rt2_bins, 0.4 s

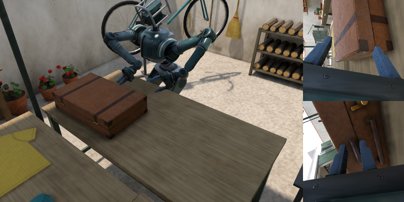R 434 109 103, 91 20 -36, -36 1 -93, 24. L 325 404 181, 81 -46 -36, -31 19 -93, 80. Base. Camera 1111 1566 1013, -45 -69 -56, -83 56 -2

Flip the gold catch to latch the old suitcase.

0 127 117 127 163 152 105 198 128 128 128 128 128 128 71 128 128 128
